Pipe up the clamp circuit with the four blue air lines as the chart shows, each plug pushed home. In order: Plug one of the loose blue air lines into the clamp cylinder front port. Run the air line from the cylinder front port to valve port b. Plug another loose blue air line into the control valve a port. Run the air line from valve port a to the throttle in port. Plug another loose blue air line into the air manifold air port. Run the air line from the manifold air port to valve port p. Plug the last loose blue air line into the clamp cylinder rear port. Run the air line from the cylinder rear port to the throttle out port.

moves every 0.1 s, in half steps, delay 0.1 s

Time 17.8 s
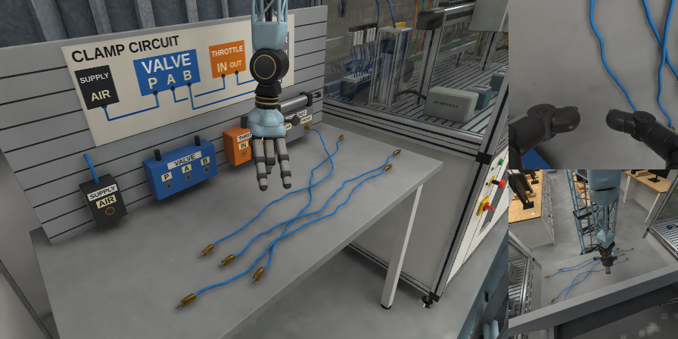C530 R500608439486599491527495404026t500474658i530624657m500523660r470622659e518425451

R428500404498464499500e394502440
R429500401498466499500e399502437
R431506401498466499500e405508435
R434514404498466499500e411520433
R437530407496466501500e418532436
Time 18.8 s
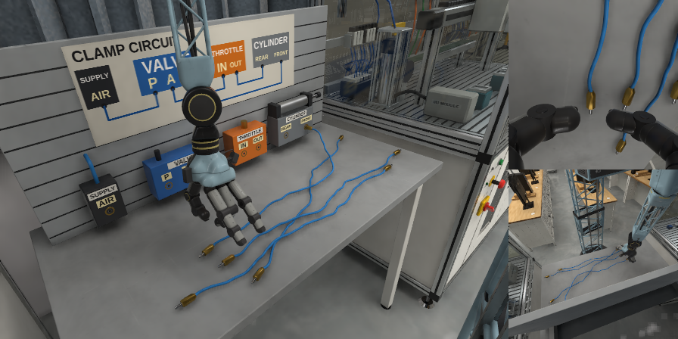C530 R469618396497598481576490436026t500474658i530625657m500523660r470622659e475435423

hold
hold
R503522497498500501500t500502500m500499500r500502498
R505542495498498501500t500504500m500496500
R507560494t500502499i500499501m500497499r500502498
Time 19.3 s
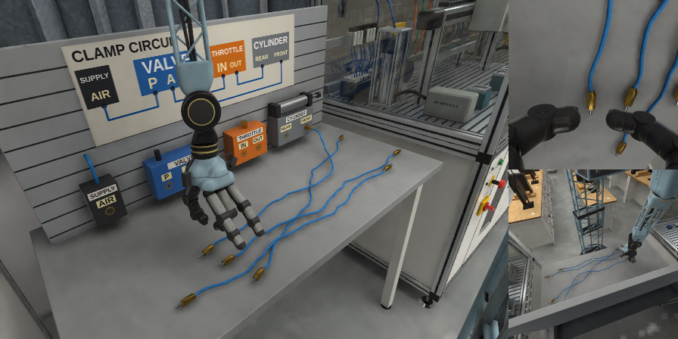C530 R469620394496598480577490437026t500475658i530625657m500523660r470622659e474437422

R503562495t500501500i500500501m500499500r500503497
R501556496t500499500
R499544498t500502499i500497502m500495498r500502498
R498528501t500500501i500499500m500499500r500504497
R501518502t500501500i500501499m500499500
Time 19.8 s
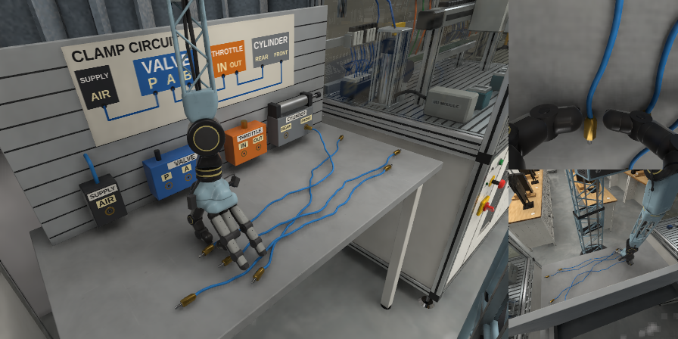C530 R469635393497598480578490438019t500477657i530622659m500519659r470621661e475452422

Rt500504499i500498502m500495498r500501499
Rt500506498i500495504m500489495r500494505
Rt500506498i500492506m500488494r500493506
Rt500497503i500503497m500505503r500503497
R501500498500500500500t500495504i500506496
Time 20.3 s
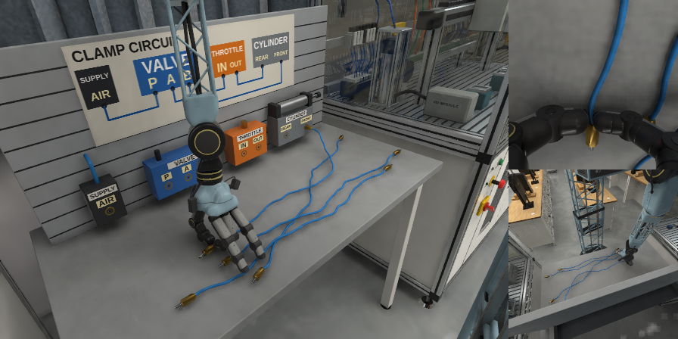C530 R469636394497598480578490438002t500484654i530619661m500509654r470618663e474454421

R500500500t500493505r500506495
R498502501t500493505
Rt500498504m500499501
R498502499t500503503m500496501
Rm500495500
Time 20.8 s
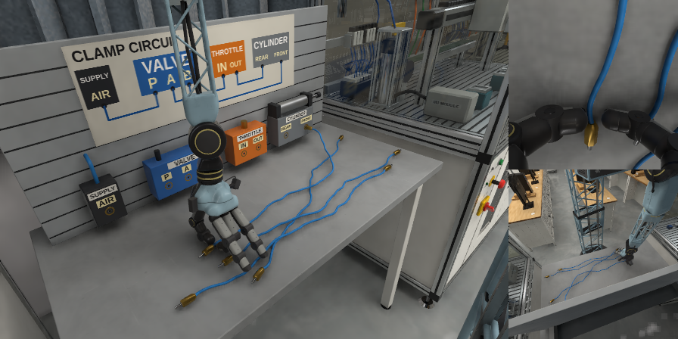C530 R469636394496598480578490438012t500483656i530625656m500518660r470625657e473453421

R496502495t500503502m500495500
Rm500495500
R498502494t500502501m500495500
Rt500502501m500495500
R498504494t500503501m500494500
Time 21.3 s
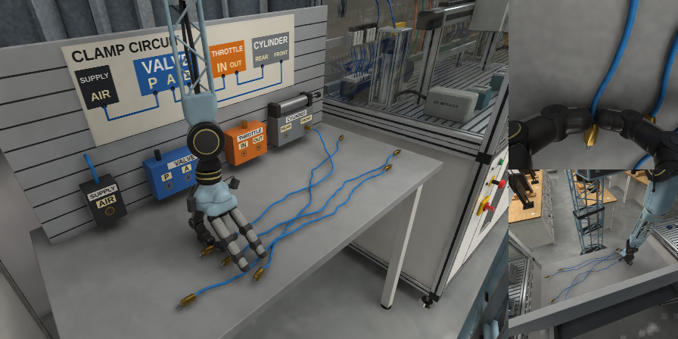C530 R469636393496598480578490438001t500487657i530625656m500512661r470625657e473453420

R498502494
R499498496t500499500i500499501m500496498
R499492498500502500500t500504498i500495504m500491495r500497503
R500480500500510500500t500508495i500493506m500485490r500493506
R499466502502520499500t500507497i500493506m500488493r500491508
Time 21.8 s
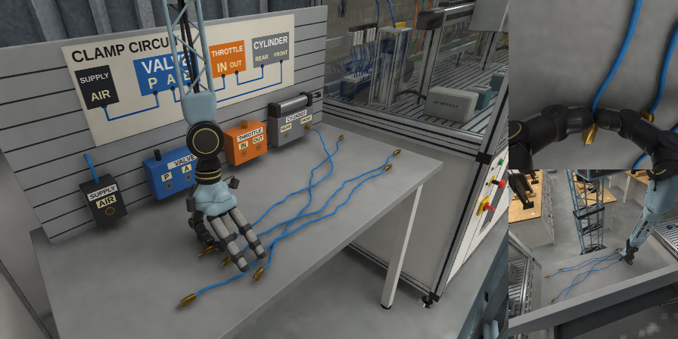C530 R469635393497598480578490438000t500487658i530624658m500510661r470624657e473452420

R499454504502530499500t500505497i500492506m500490494r500492506
R499446504502536499500t500506497i500492506m500489493r500492506
R502444508502538499500t500507496i500492506m500487492r500493505
R504444515502538499500t500508496i500492505m500486491r500497502
R504448524502538499500t500509495i500492505m500484490e511448509
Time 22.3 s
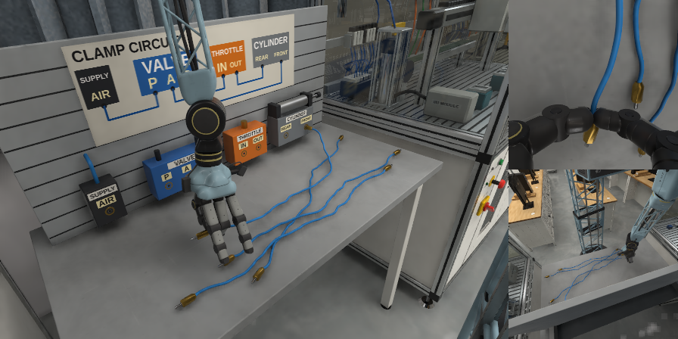C530 R469622394491598484556492418000t500488657i530611668m500510661r470607671e469440416

R507452531502538499500i500492505e517450516
R510460537501538498500i500492504e522462521
R510468543503538497500e525468524
R511480549504538499500i500496502e529476529
R512484557502538499500i500496502e531484531
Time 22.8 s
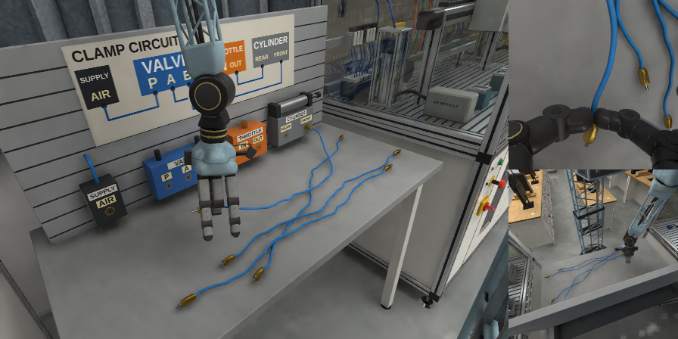C530 R470612403488599490525493403000t500488657i530599674m500509661r470605672e473429419

R514494556502538499500i500496502e529490529
R514498556502538499500
R512502557504538499500
R510504559504538499500i500499500
R506508559504538499500
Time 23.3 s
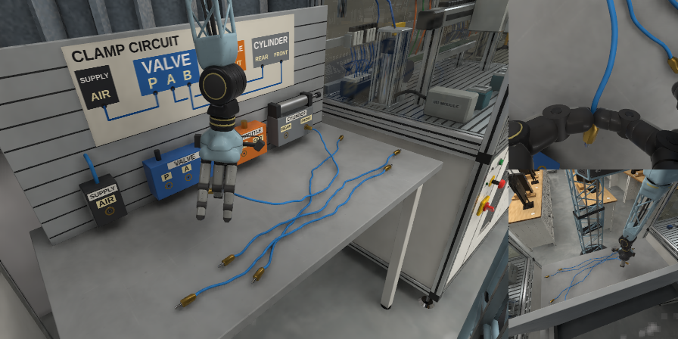C530 R474611418486599496491495401000t500488658i530595676m500509661r470605672e481427427

R503512557504538499500
R500514554504538499500
R497516551502538499500
R491518550502540499500
R487520551504540499500
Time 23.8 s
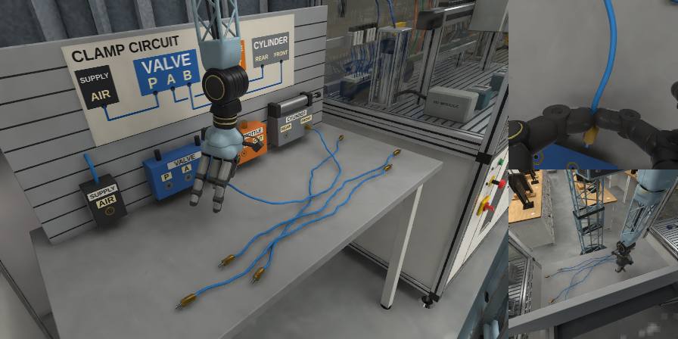C530 R474614432487599503458497409000t500488657i530595676m500510662r470605672e485429431

R484524548504538499500
R484524540504536499500
R486520531504534499500
R489512522504528499500
R495506512502516499500
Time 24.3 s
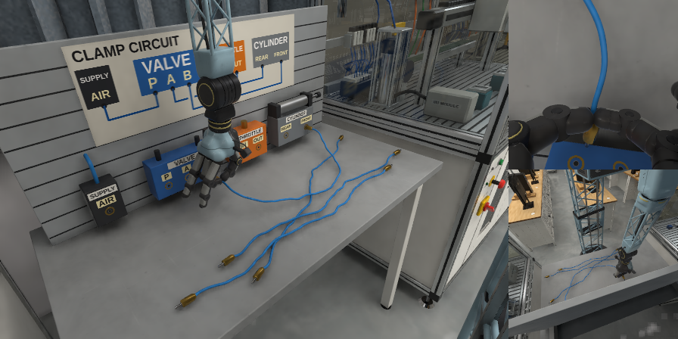C530 R470620443490599509431500428000t500488657i530595676m500510662r470605672e483435431

R499502504
Rt500507496m500486491r500502498
Rt500504498i500499500m500490494
R498498501m500491494
R494494508
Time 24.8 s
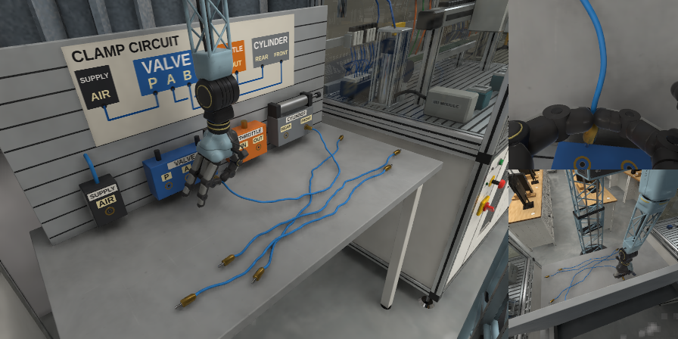C530 R470620444491599510428500431000t500488657i530594676m500510662r470603674e482436430

R490492517t500504498i500501500
R487490522
R487492520
R488496518
R488500516
